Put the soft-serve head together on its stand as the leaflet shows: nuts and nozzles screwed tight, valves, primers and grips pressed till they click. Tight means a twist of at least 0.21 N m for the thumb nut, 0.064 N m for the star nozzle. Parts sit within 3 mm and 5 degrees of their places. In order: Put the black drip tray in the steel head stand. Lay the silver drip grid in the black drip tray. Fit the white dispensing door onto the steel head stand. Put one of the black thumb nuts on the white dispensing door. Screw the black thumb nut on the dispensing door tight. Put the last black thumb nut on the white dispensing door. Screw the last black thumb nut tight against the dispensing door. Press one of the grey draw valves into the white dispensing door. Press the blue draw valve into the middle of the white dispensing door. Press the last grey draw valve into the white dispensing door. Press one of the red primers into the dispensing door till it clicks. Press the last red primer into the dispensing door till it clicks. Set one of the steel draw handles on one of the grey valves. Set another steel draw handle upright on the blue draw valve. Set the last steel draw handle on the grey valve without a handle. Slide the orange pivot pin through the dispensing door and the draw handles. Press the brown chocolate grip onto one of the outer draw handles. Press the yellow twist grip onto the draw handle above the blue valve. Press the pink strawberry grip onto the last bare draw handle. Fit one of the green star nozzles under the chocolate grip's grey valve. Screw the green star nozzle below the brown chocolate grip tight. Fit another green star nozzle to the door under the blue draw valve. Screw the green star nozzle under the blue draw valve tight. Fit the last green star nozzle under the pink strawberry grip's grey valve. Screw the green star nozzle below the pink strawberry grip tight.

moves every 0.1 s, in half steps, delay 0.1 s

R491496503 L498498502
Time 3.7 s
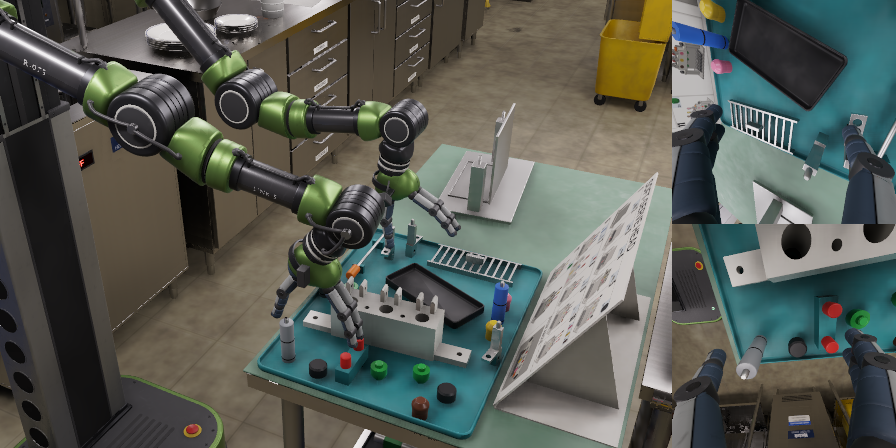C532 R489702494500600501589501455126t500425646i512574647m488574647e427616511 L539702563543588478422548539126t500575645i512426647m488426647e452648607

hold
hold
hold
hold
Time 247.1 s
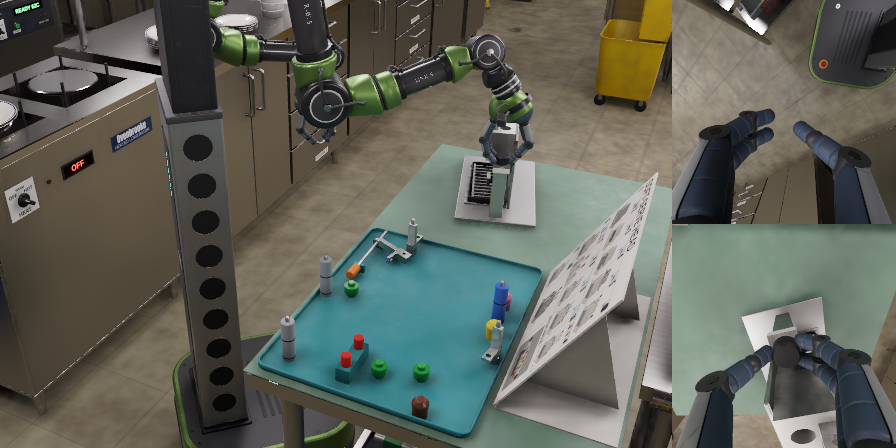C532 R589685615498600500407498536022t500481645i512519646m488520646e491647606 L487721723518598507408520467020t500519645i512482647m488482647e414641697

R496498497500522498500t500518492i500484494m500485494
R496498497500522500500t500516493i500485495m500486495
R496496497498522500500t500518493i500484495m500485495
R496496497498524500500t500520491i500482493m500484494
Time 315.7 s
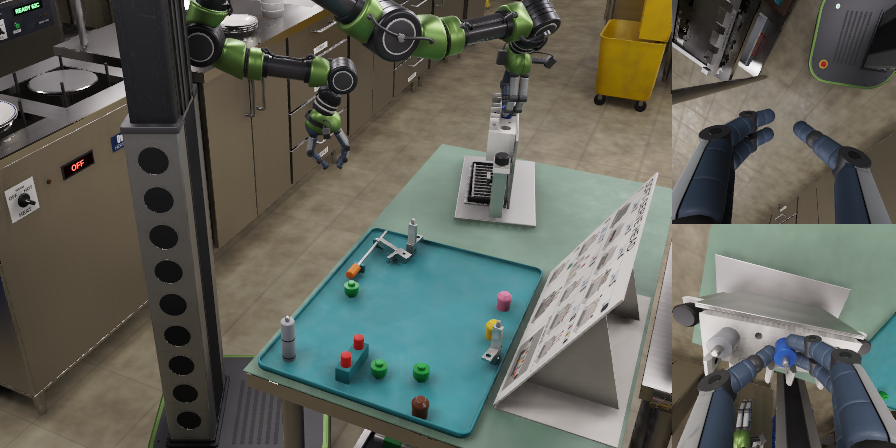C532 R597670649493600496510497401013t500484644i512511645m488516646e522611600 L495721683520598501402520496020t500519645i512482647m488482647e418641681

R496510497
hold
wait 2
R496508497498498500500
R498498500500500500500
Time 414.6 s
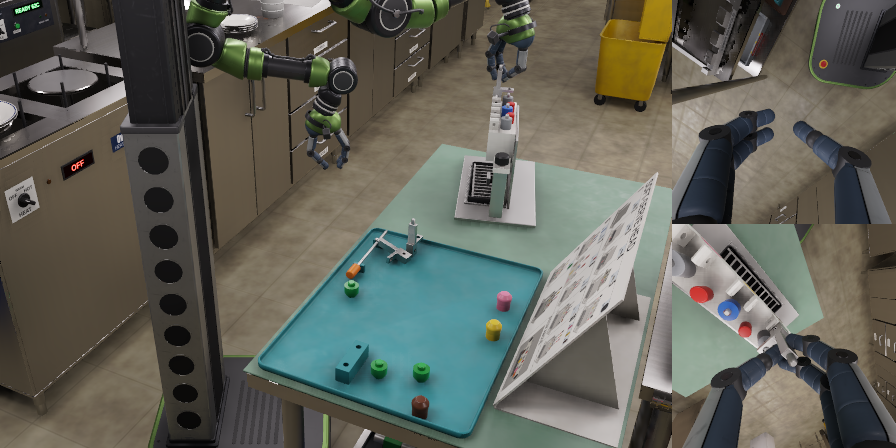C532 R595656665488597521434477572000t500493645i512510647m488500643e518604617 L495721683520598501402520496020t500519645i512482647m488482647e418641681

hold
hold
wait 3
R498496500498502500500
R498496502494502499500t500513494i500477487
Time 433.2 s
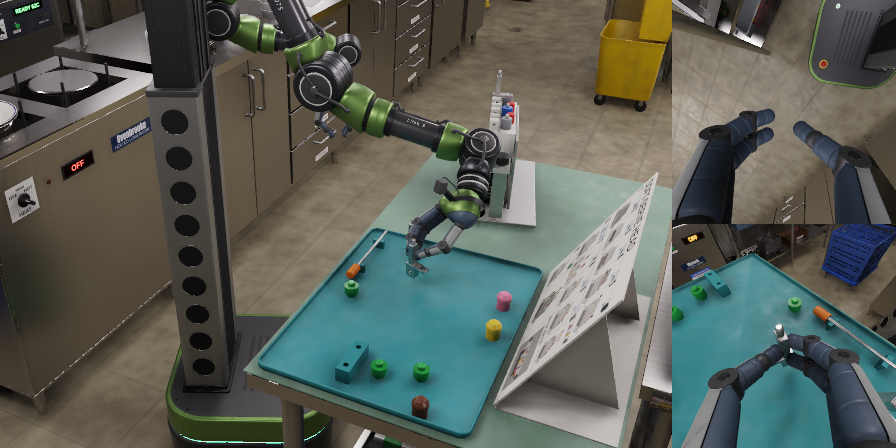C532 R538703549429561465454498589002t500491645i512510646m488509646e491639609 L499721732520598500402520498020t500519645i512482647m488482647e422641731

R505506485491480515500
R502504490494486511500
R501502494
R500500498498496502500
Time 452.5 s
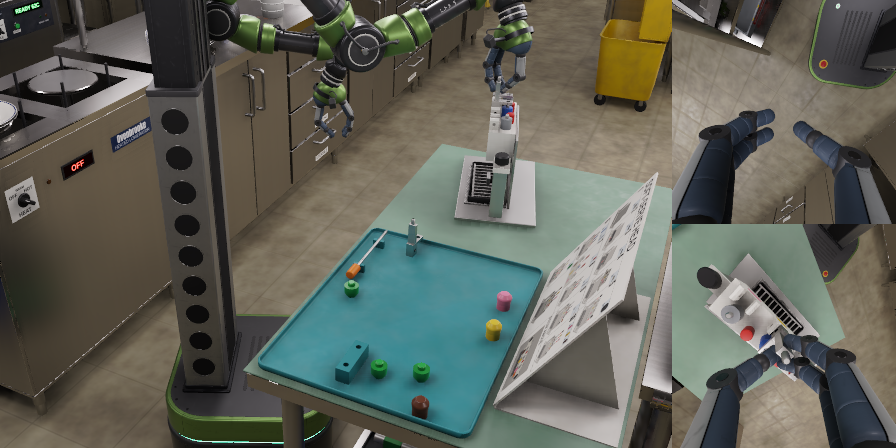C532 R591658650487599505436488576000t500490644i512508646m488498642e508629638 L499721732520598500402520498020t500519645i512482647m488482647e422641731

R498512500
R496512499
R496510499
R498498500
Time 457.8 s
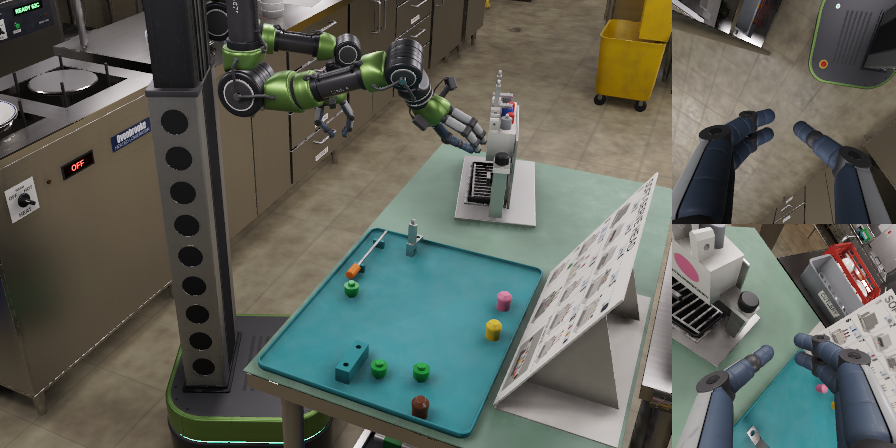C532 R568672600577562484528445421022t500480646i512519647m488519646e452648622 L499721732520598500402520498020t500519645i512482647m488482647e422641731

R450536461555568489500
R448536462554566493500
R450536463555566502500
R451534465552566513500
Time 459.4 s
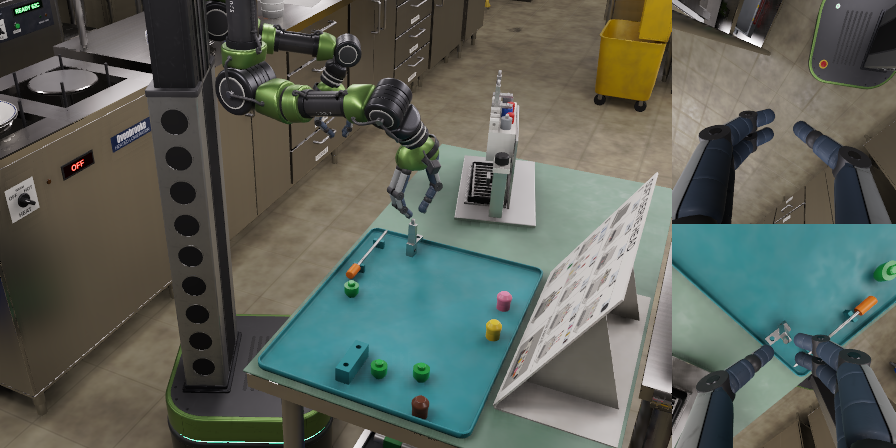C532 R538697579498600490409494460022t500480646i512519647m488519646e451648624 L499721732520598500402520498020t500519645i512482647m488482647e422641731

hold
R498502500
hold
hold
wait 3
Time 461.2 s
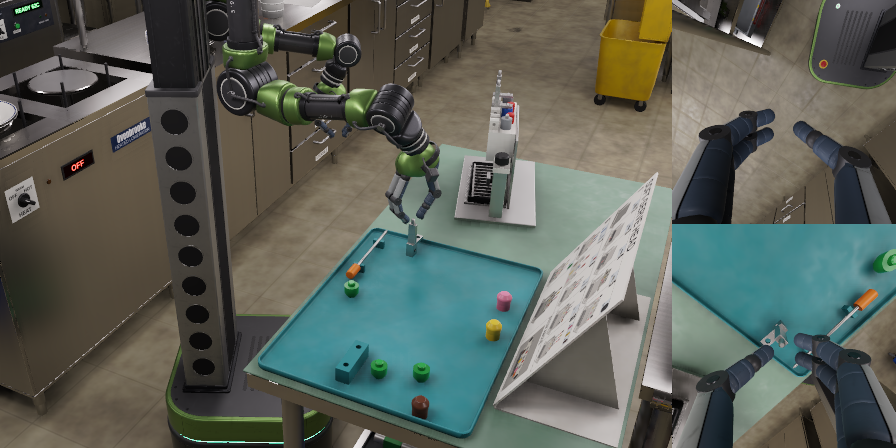C532 R537699578495600492408492463024t500479646i512520647m488520646e451648623 L499721732520598500402520498020t500519645i512482647m488482647e422641731

R499540504
R500536502
R500528500
hold
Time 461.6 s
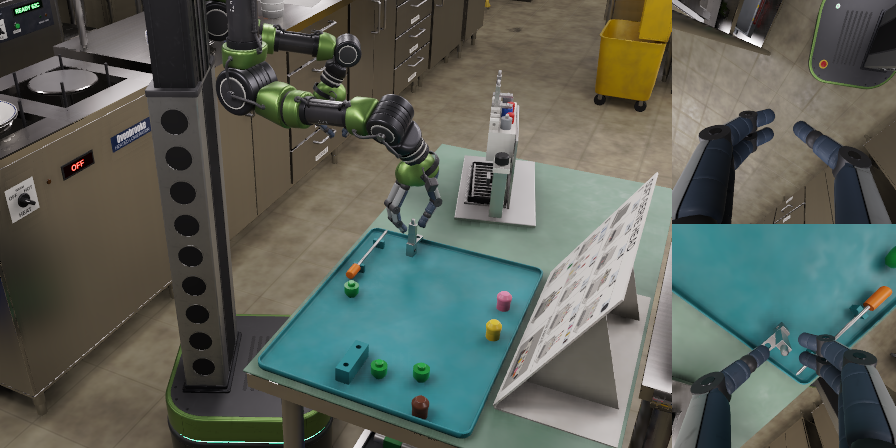C532 R537705579495599491407492464032t500475646i512524647m488524646e451648624 L499721732520598500402520498020t500519645i512482647m488482647e422641731

hold
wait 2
Rt500505500i500495500m500496500
hold
Rt500505500i500495500m500496500
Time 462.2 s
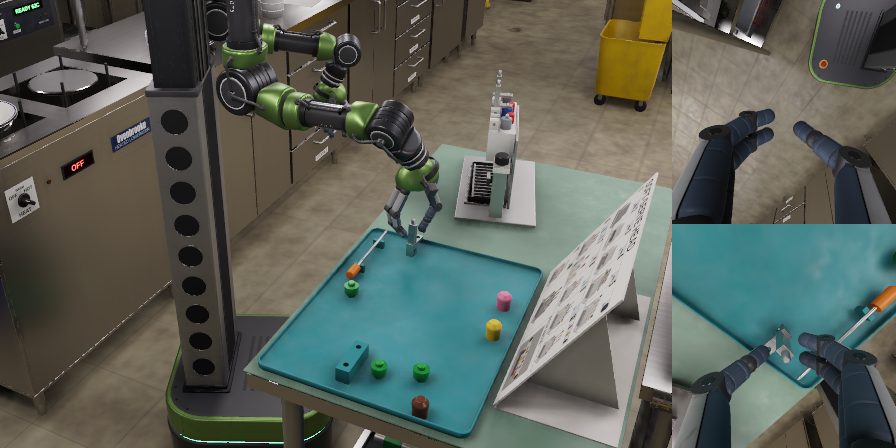C532 R537707579495599491407492464030t500476646i512523647m488523646e451648623 L499721732520598500402520498020t500519645i512482647m488482647e422641731

Rt500505500i500495500m500496500
Rt500505500i500495500m500496500
Rt500505500i500495500m500496500
Rt500505500i500495500m500496500
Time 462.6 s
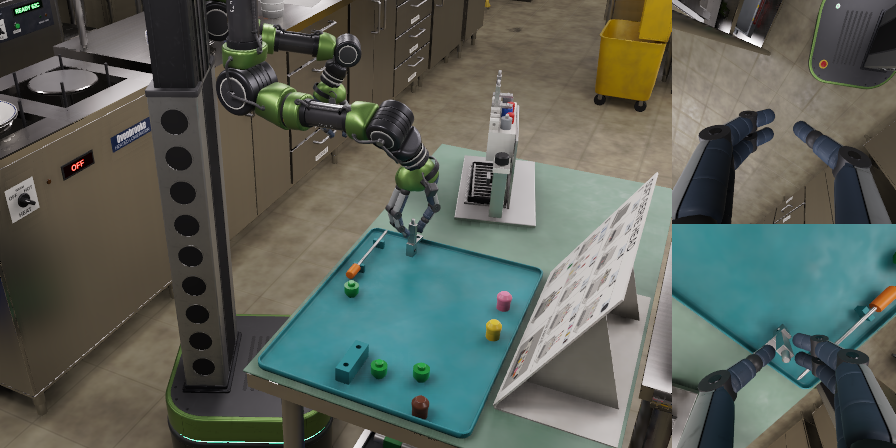C532 R537707579495599491407492463018t500483646i512517647m488518646e451648623 L499721732520598500402520498020t500519645i512482647m488482647e422641731

Rt500505500i500495500m500496500
Rt500505500i500495500m500496500
Rt500505500i500495500m500496500
Rt500505500i500499500m500496500
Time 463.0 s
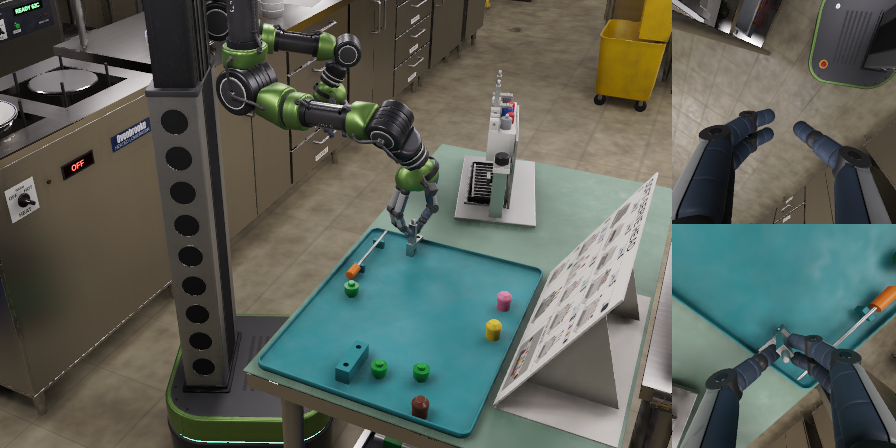C532 R537707579495599491407492463007t500489646i512512647m488513646e451648623 L499721732520598500402520498020t500519645i512482647m488482647e422641731

Rt500500499m500496500
Rm500495500
Rt500499499m500495500
R500496500m500495500
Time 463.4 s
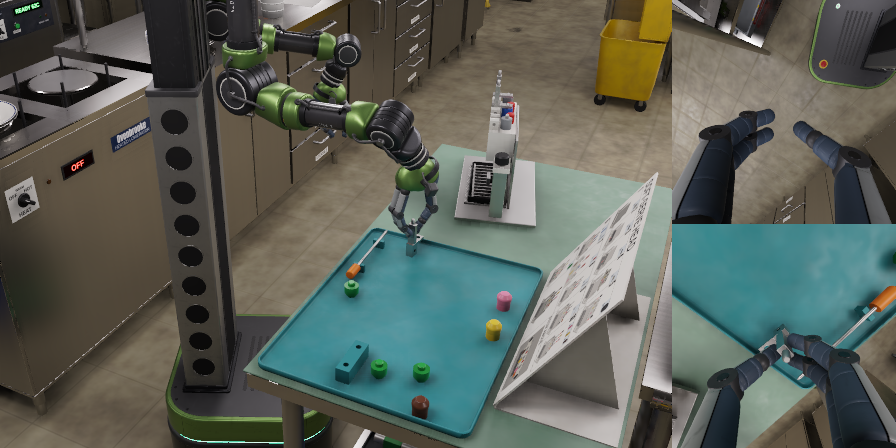C532 R537707579495599491407492463004t500489645i512512647m488509647e451648623 L499721732520598500402520498020t500519645i512482647m488482647e422641731

R500488502t500503499i500496498m500498499
R500472502t500511496i500490496m500494497
R500456502t500517492i500485494m500490495
R498456500t500517491i500484493m500490494
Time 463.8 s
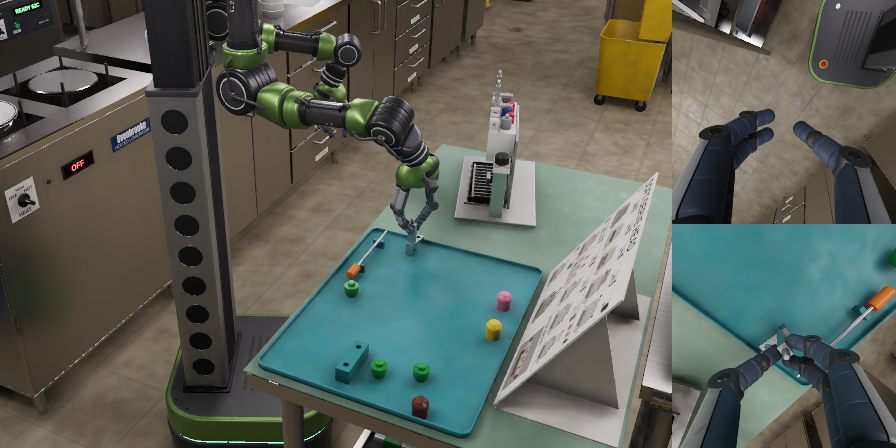C532 R537705579495599491407492464000t500492645i512511647m488503645e451648623 L499721732520598500402520498020t500519645i512482647m488482647e422641731

R498468500i500482493m500491496
R498484500t500514493i500482492
Ri500481492m500493497
hold
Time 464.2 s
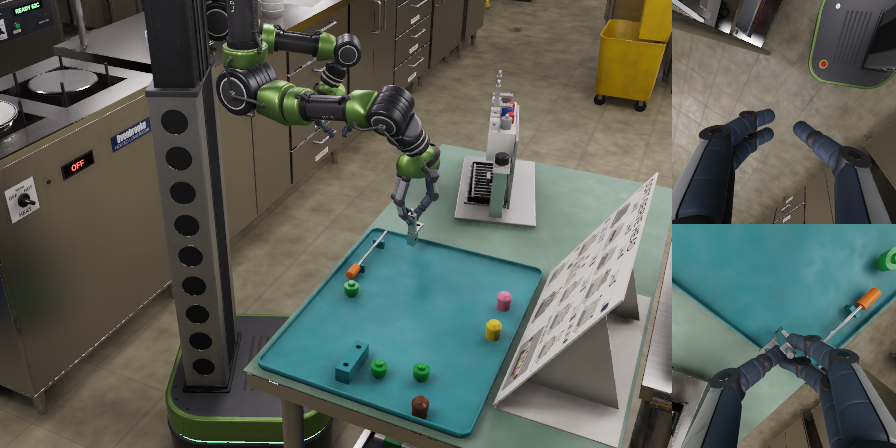C532 R537700579495599491407492463000t500494643i512511647m488500644e451648623 L499721732520598500402520498020t500519645i512482647m488482647e422641731

hold
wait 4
R505494505497490493500
R511488508492480486500
R520480514487468479500
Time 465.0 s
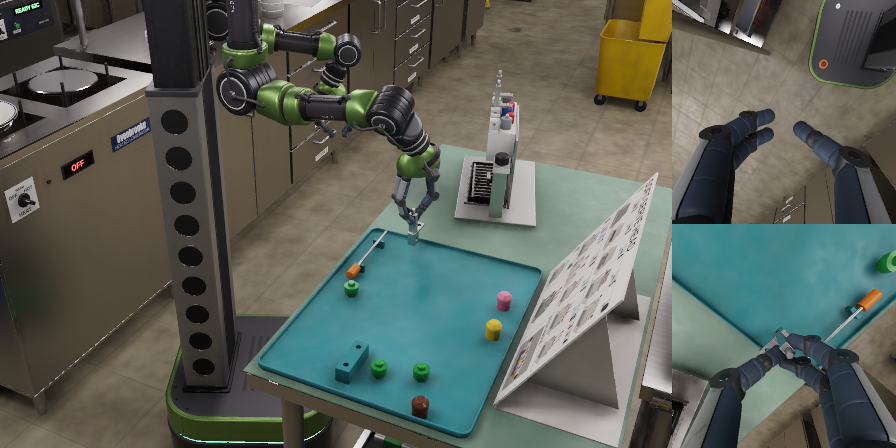C532 R538699579497599490408493461000t500493644i512511647m488500644e451648623 L499721732520598500402520498020t500519645i512482647m488482647e422641731

R525474517482458474500
R531470522475446467500
R537466523468438462500
R539466523462432461500
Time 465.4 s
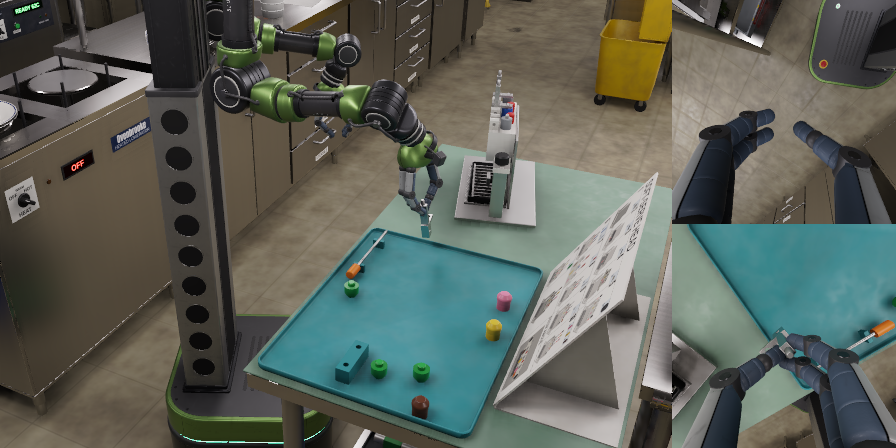C532 R543695582517597481421501439000t500493644i512511647m488500644e447647626 L499721732520598500402520498020t500519645i512482647m488482647e422641731

R539466523458432460500t500513494i500480491
R537470523456432462500
R539468521452434463500
R539470521449436466500
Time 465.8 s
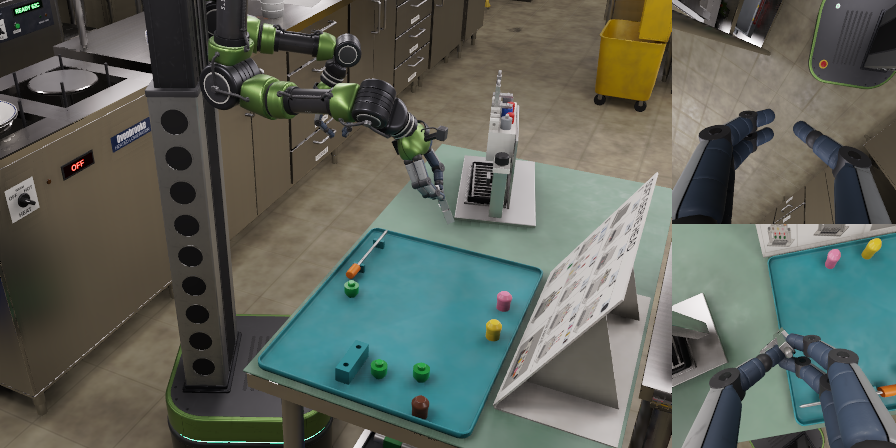C532 R551690585547583471451497413000t500493644i512511647m488500644e442647629 L499721732520598500402520498020t500519645i512482647m488482647e422641731

R541470522444436470500
R542470524445436480500
R544468526445434492500
R544466528445434502500
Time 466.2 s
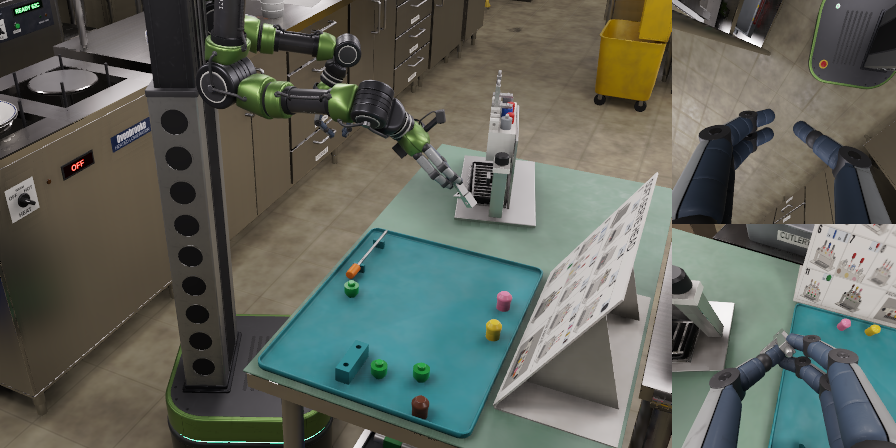C532 R559684589571564470485473405000t500493644i512511647m488500644e440646629 L499721732520598500402520498020t500519645i512482647m488482647e422641731

R542466528444432508500
R542468528443432512500
R542466526443434514500
R538466527443434512500
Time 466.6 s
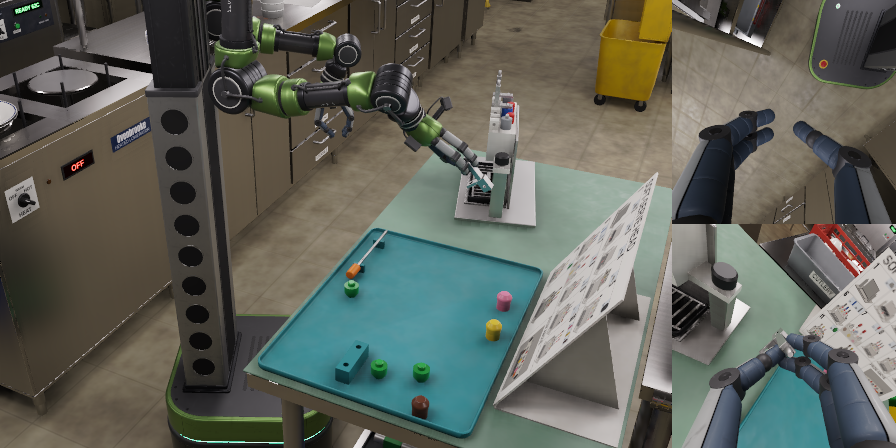C532 R566679594578559480522443421000t500493644i512511647m488500644e446647625 L499721732520598500402520498020t500519645i512482647m488482647e422641731

R534466528443434512500
R531466530441434510500
R529464532441434510500
R527464531441434510500
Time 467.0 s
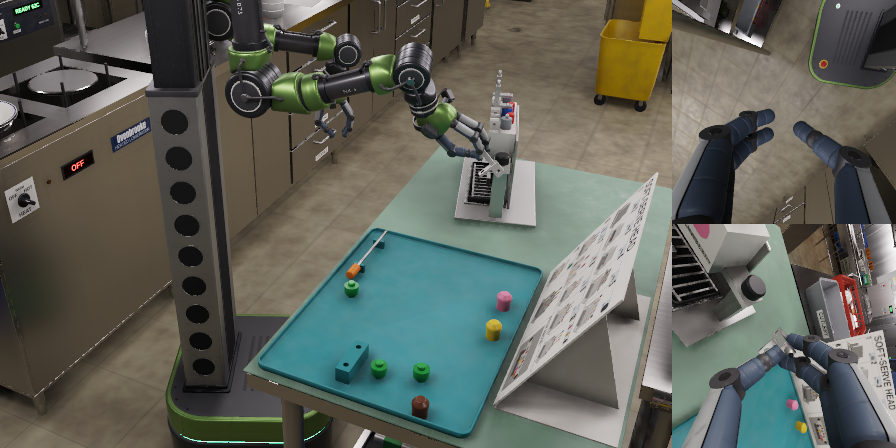C532 R573673599580559491551424459000t500493644i512511647m488500644e455648621 L499721732520598500402520498020t500519645i512482647m488482647e422641731

R525466533442434508500
R523466533442434508500
R520466534442434508500
R519466532442434508500i500480490
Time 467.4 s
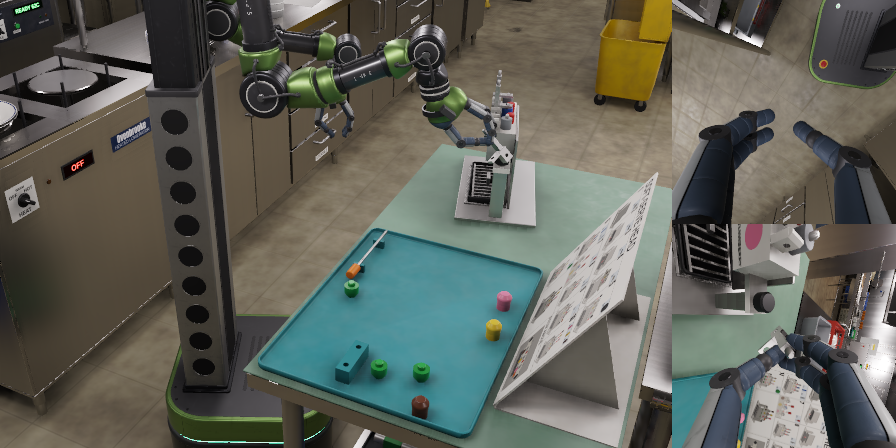C532 R577668605579561502561421509000t500493644i512511647m488500644e462647620 L499721732520598500402520498020t500519645i512482647m488482647e422641731

R515468531442434506500
R514466533442432506500
R512466535442432504500
R510466536442432504500
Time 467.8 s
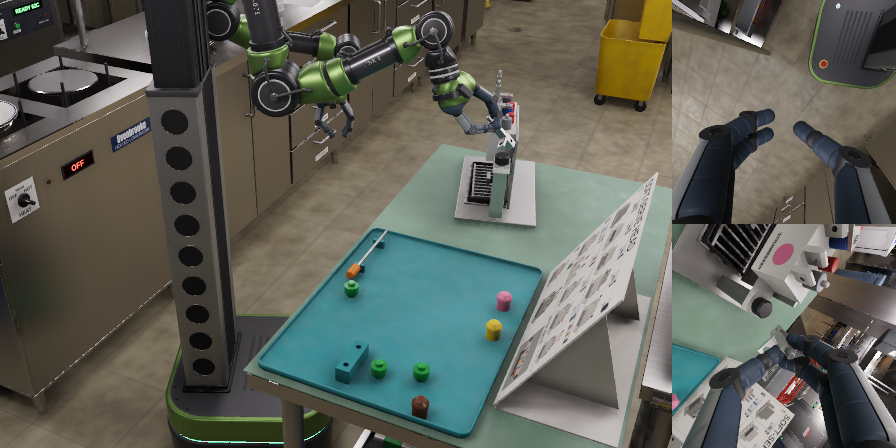C532 R580663611574566510550435557000t500493644i512511647m488500643e467647620 L499721732520598500402520498020t500519645i512482647m488482647e422641731

R508466536442434506500
R508466534447434515500
R508466534451436524500
R508468532455436535500
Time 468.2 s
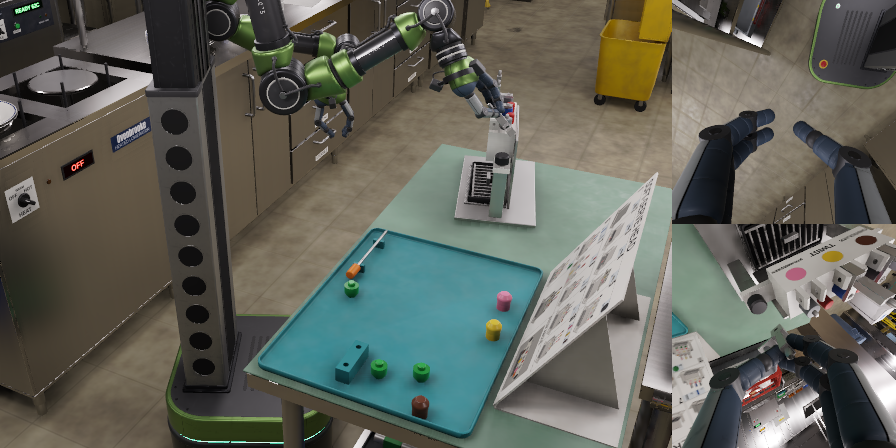C532 R582657617565575515523462590000t500493644i512511647m488500643e471646622 L499721732520598500402520498020t500519645i512482647m488482647e422641731

R508470532460436544500
R511470530463436548500
R510470532467434549500
R510468532473432550500
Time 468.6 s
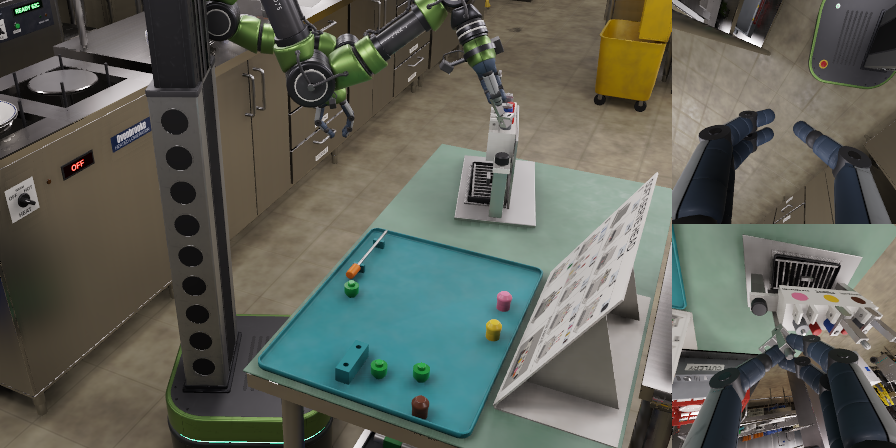C532 R583653622538591515493487599000t500493644i512511647m488500643e484643624 L499721732520598500402520498020t500519645i512482647m488482647e422641731

R508468534477430551500
R510470534481432551500
R512474535485434550500
R514480535490440545500
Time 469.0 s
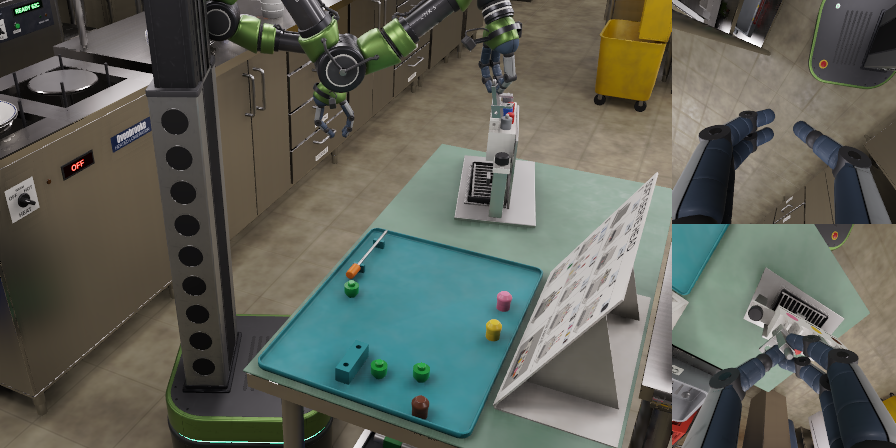C532 R585649628503599510456493590000t500493644i512511647m488500643e499636627 L499721732520598500402520498020t500519645i512482647m488482647e422641731

R515490531493448537500
R515506527496466524500t500513494i500479489
R514520523498482512500
R507520516
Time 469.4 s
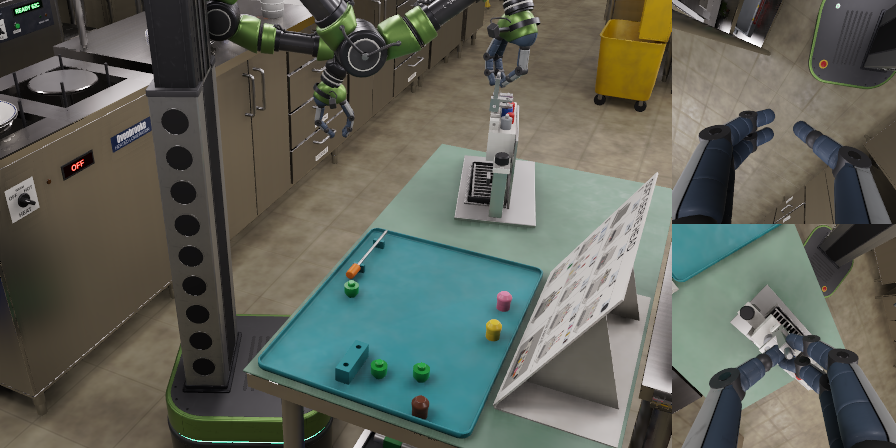C532 R587648633481598503436485575000t500493644i512510647m488500643e510629631 L499721732520598500402520498020t500519645i512482647m488482647e422641731

R503510507
hold
hold
hold
hold
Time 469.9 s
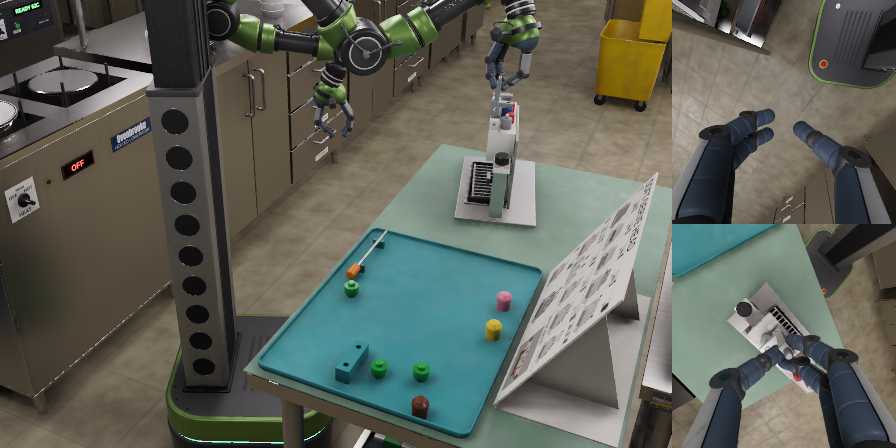C532 R588650635480598503435485574000t500493644i512510647m488500643e510629632 L499721732520598500402520498020t500519645i512482647m488482647e422641731

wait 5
R496498499
hold
hold
R496498497502500498500
R494500497503498492500
R494504497504498491500
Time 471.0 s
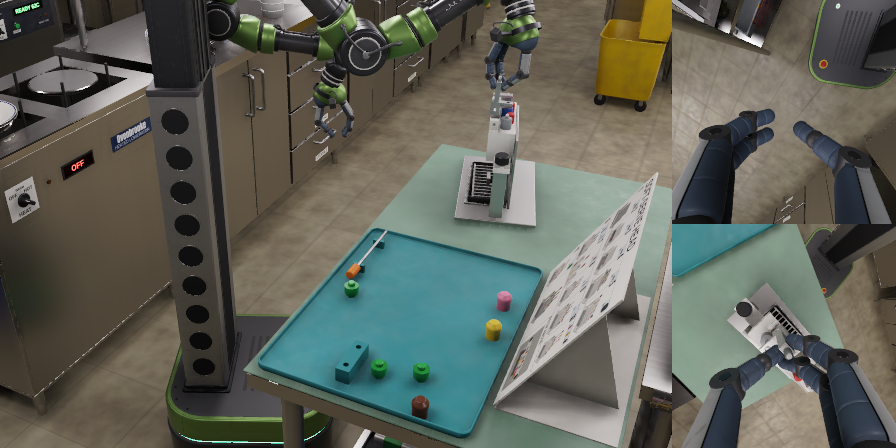C532 R588650634481598503435485574000t500493644i512510647m488500643e510629632 L499721732520598500402520498020t500519645i512482647m488482647e422641731

R496508499
R498512500
R500512500
R500512500
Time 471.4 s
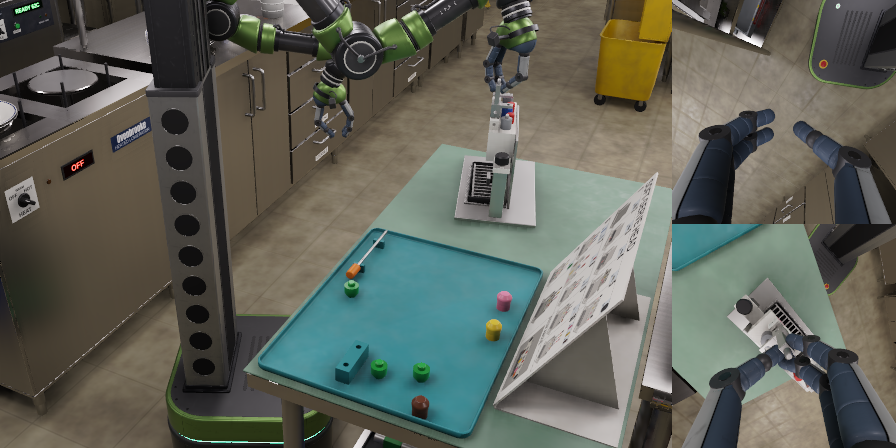C532 R588652634484599504433486573000t500493644i512510647m488500643e508631631 L499721732520598500402520498020t500519645i512482647m488482647e422641731

R498512500t500512495
R496512499
R496512499
R496510499
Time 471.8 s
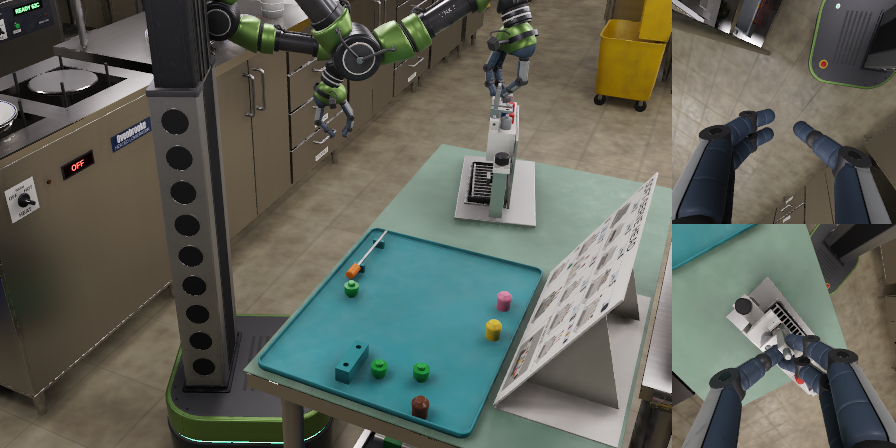C532 R588654634484599504433486573000t500492645i512510647m488499643e507631631 L499721732520598500402520498020t500519645i512482647m488482647e422641731

hold
hold
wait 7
R496498499500500498500
R496498499501500494500
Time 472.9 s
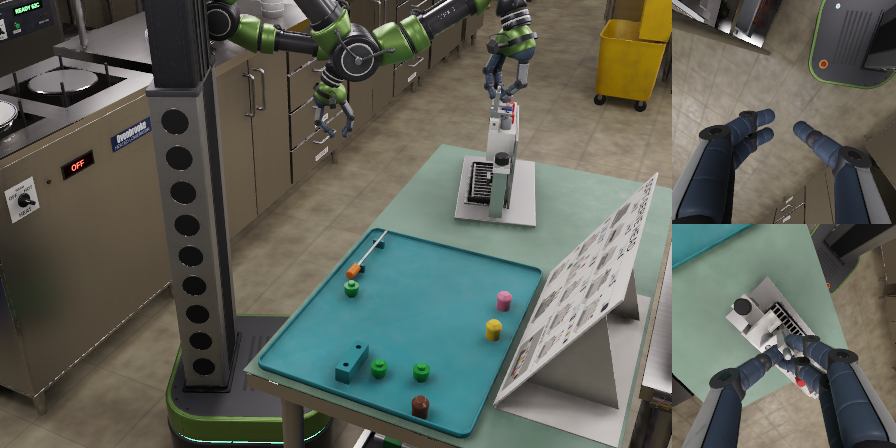C532 R588656634484599504433486573000t500492645i512510647m488499643e506631631 L499721732520598500402520498020t500519645i512482647m488482647e422641731

R496500499499500492500
R496504499
R496508499
R498512500
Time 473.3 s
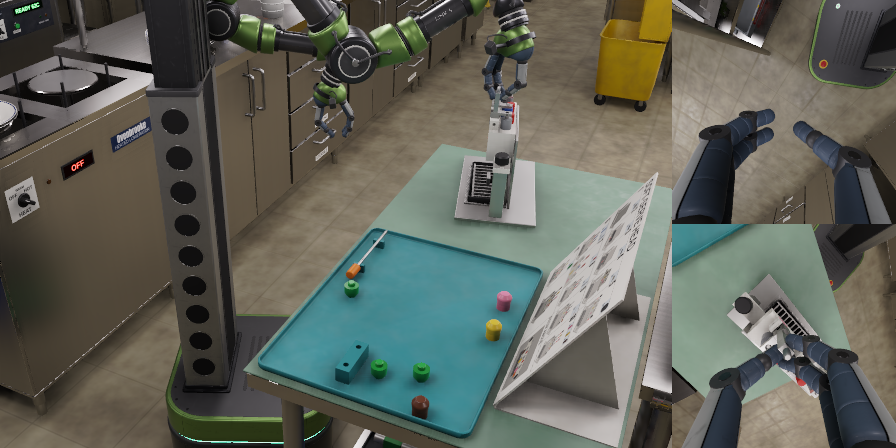C532 R588656634488599504433488573000t500492645i512510647m488499643e505633630 L499721732520598500402520498020t500519645i512482647m488482647e422641731

R498512500
R498512502
R498510502
R498498500
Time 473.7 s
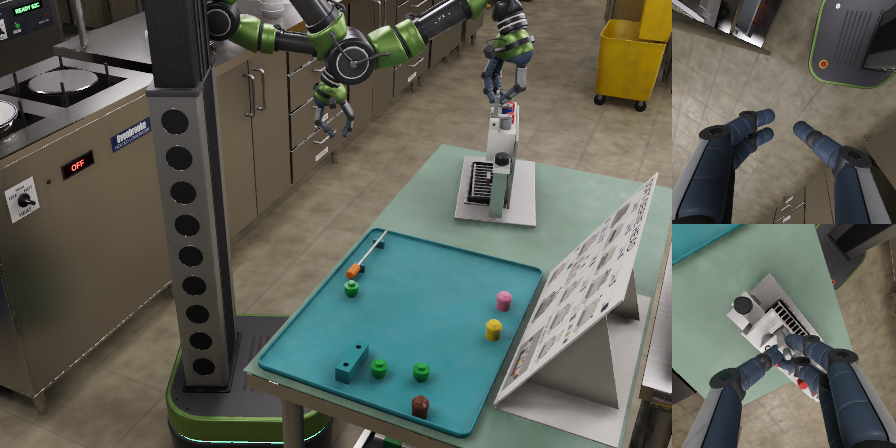C532 R588658634488599504433489573000t500492645i512510647m488499643e504633630 L499721732520598500402520498020t500519645i512482647m488482647e422641731

hold
hold
R498498500
hold
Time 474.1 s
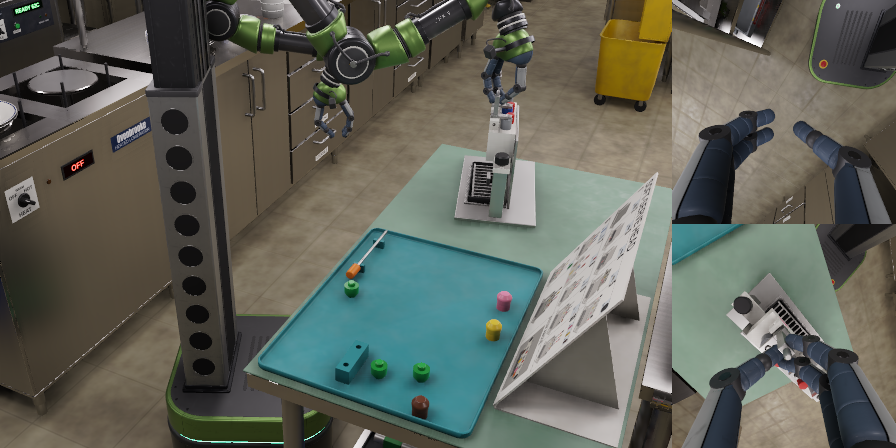C532 R588658634488599504433489573000t500492645i512510647m488499643e504633630 L499721732520598500402520498020t500519645i512482647m488482647e422641731

hold
R498488500
R498482500
R498482500
hold
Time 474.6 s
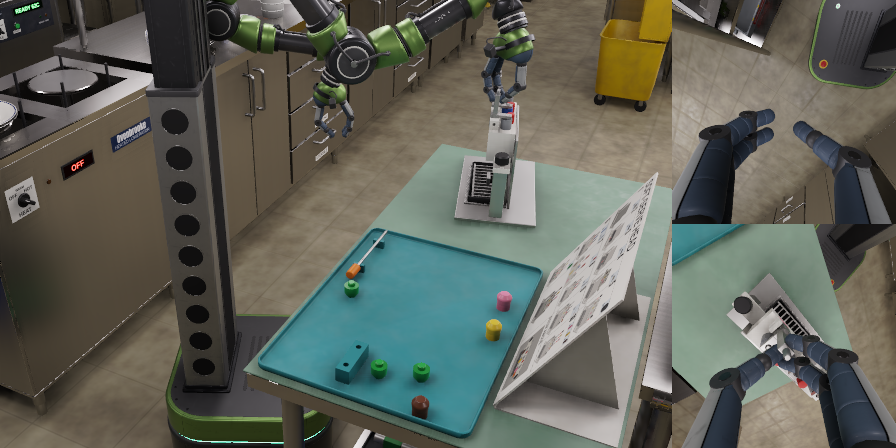C532 R588657634488599504433489573000t500492645i512510647m488499643e504633631 L499721732520598500402520498020t500519645i512482647m488482647e422641731

hold
hold
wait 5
R496496499500500498500
R496496501499500494500
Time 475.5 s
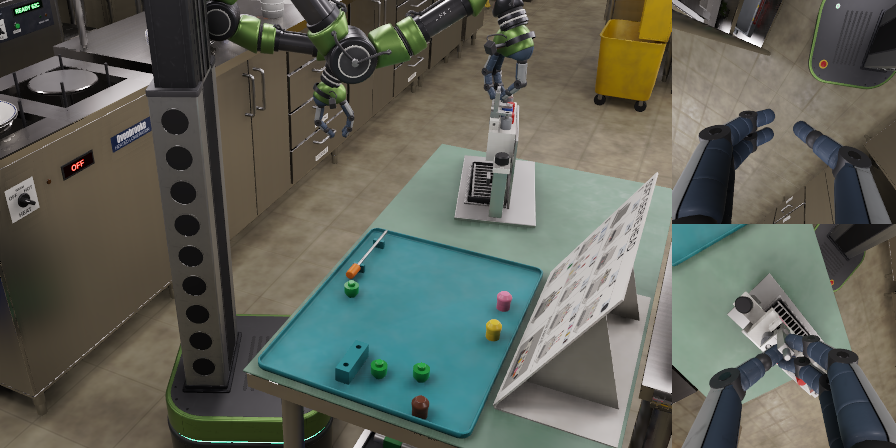C532 R588656634488599504433489573000t500492645i512510647m488499643e505633631 L499721732520598500402520498020t500519645i512482647m488482647e422641731

R496500501499500492500
R498504502
R498508500
R498510500
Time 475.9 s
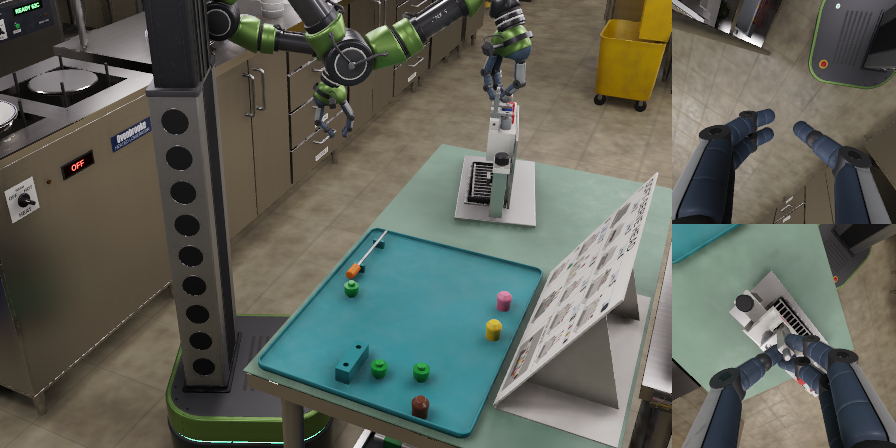C532 R588656635492600504433491573000t500492645i512510647m488499643e503634631 L499721732520598500402520498020t500519645i512482647m488482647e422641731

R498512500
R498510500
R498510500
R498498500
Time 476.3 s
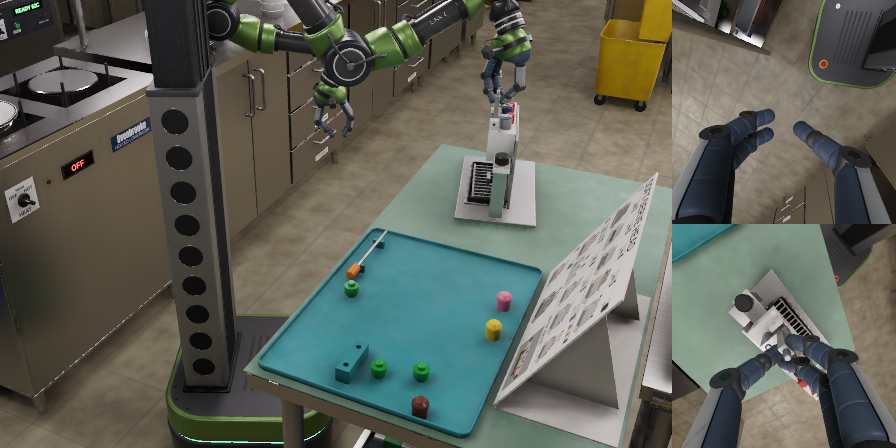C532 R588658634492600504433491573000t500492645i512510646m488499643e502634630 L499721732520598500402520498020t500519645i512482647m488482647e422641731

hold
hold
R498498500
hold
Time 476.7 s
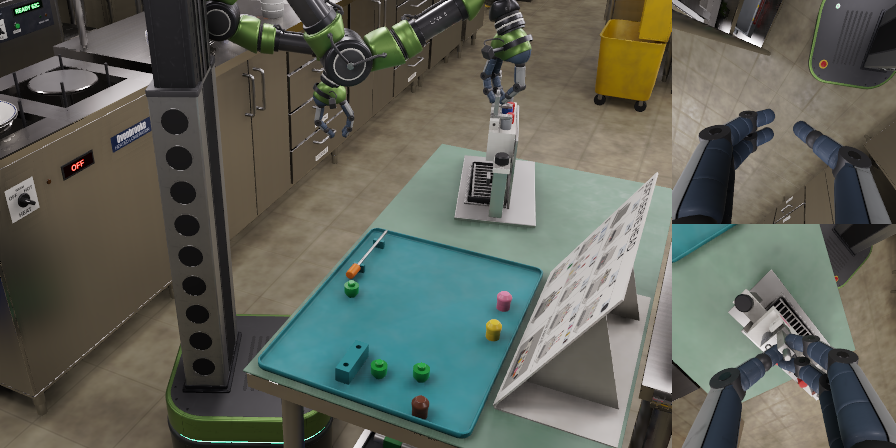C532 R588658634491600504433491573000t500492645i512510646m488499643e502634630 L499721732520598500402520498020t500519645i512482647m488482647e422641731

hold
R496490499
R496482497
hold
Rt500514494
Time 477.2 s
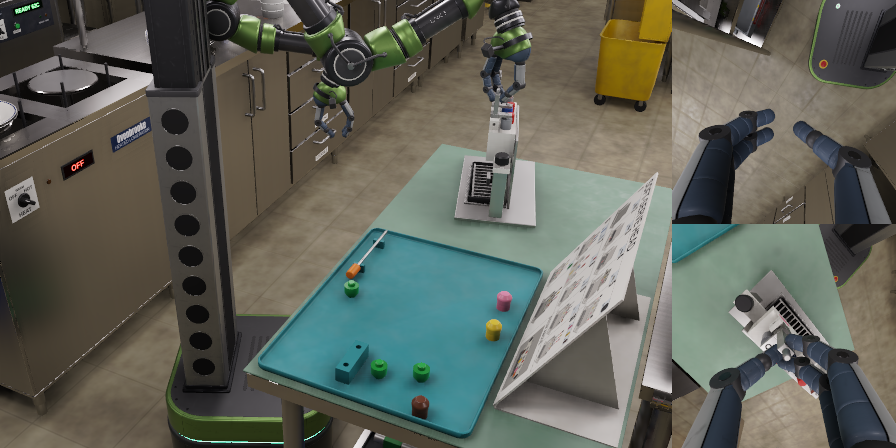C532 R588656634492600504433491573000t500492645i512510646m488499643e503634630 L499721732520598500402520498020t500519645i512482647m488482647e422641731

R498494500
hold
hold
hold
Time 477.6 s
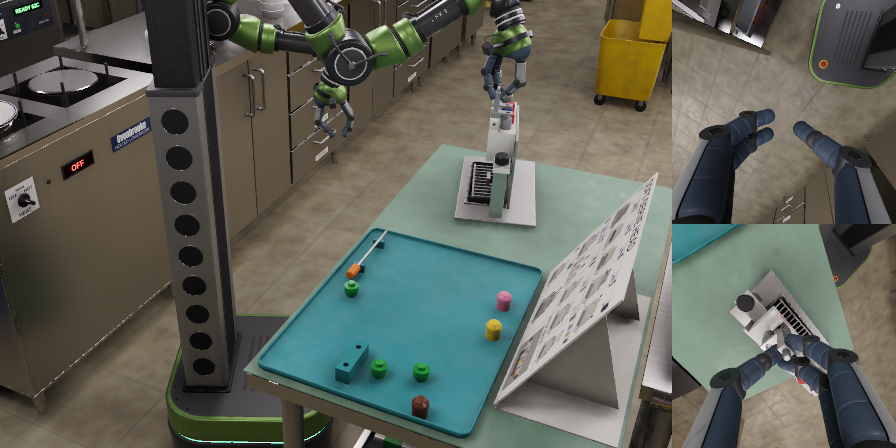C532 R588656634492600504433491573000t500492645i512510646m488499643e503634630 L499721732520598500402520498020t500519645i512482647m488482647e422641731

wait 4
R498498502500500498500
R498500502499498496500
R496504501
R496508499
R498510500
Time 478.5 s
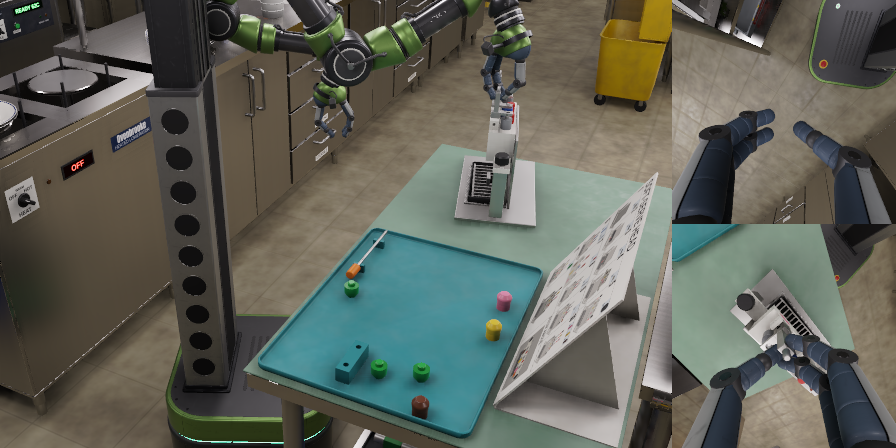C532 R588656635493600503432493573000t500492645i512510646m488499643e502634630 L499721732520598500402520498020t500519645i512482647m488482647e422641731

R498512500
R498512500
R498512500
R498498500
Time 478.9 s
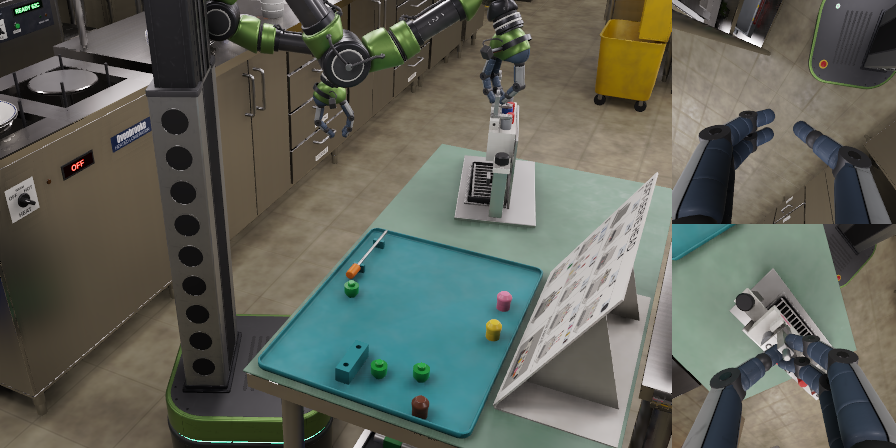C532 R588658634493600503432493573000t500492645i512510646m488499643e501635630 L499721732520598500402520498020t500519645i512482647m488482647e422641731

hold
hold
hold
hold
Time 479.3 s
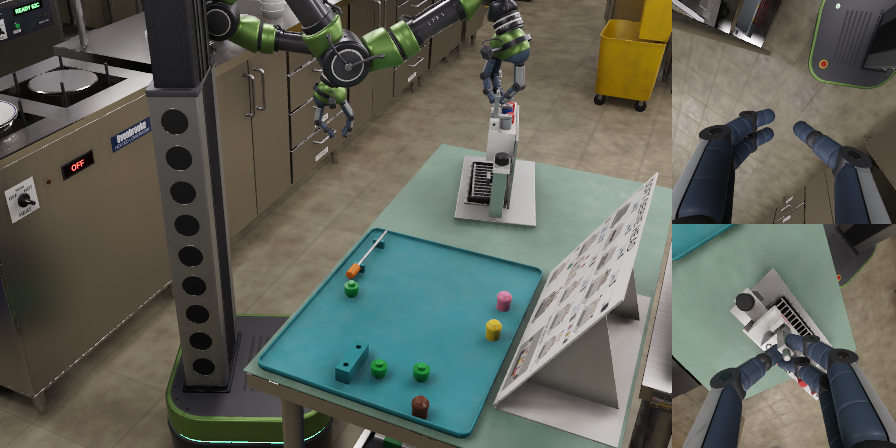C532 R588658634493600503432493573000t500492645i512510646m488499643e502635630 L499721732520598500402520498020t500519645i512482647m488482647e422641731

hold
R498488500
R498480500
R498480500
hold
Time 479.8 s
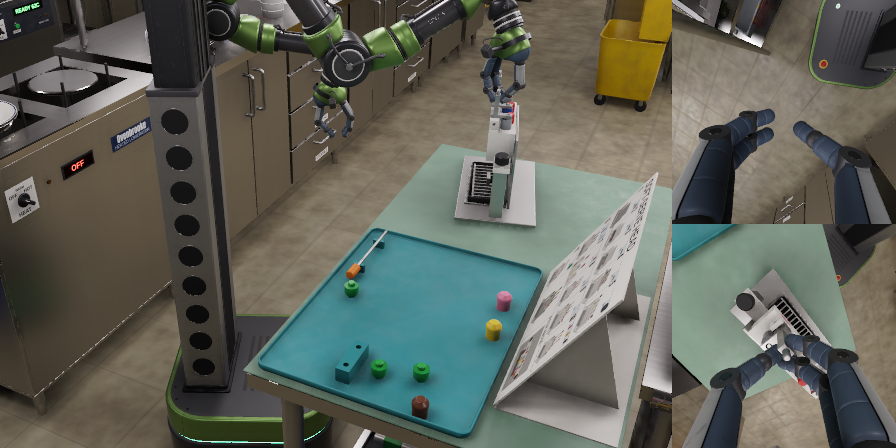C532 R588657635493600503432493573000t500492645i512510646m488499643e502634630 L499721732520598500402520498020t500519645i512482647m488482647e422641731

hold
hold
hold
hold
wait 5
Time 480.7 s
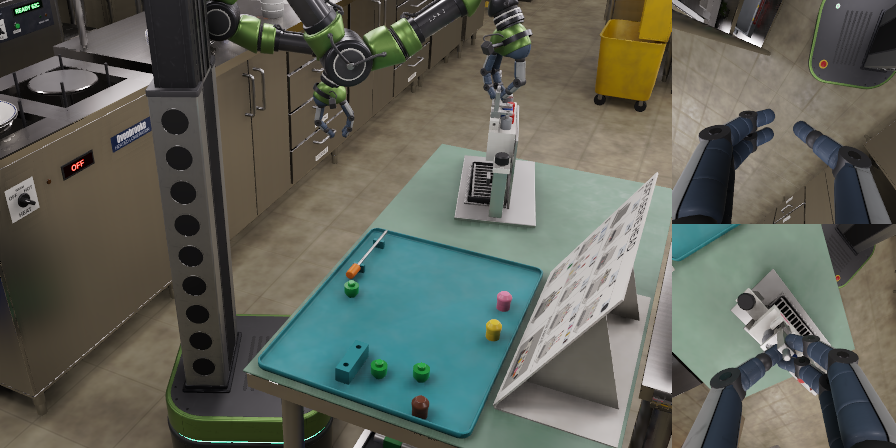C532 R588655635493600503432493573000t500492645i512510646m488499643e502634631 L499721732520598500402520498020t500519645i512482647m488482647e422641731

hold
R494496499502502498500
R492496499503502496500
R492500499
R494506499
R496510501
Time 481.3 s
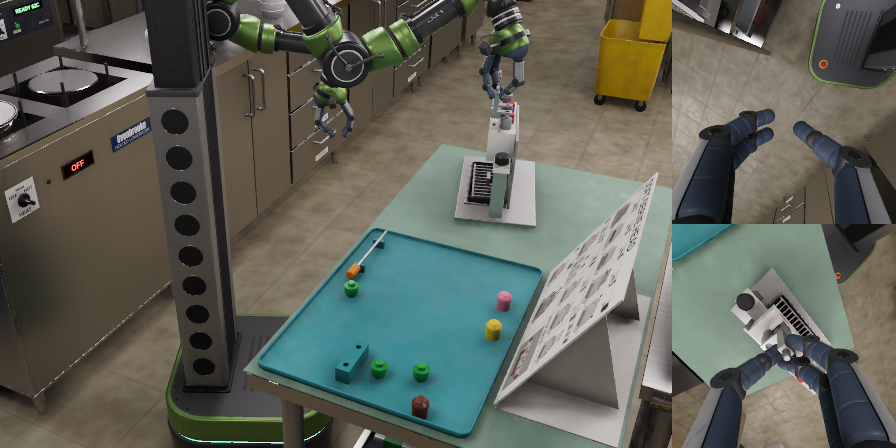C532 R587656634495600505432493573000t500492645i512510646m488499643e501635630 L499721732520598500402520498020t500519645i512482647m488482647e422641731

R498510502
R498512502
R496512499
R496512499
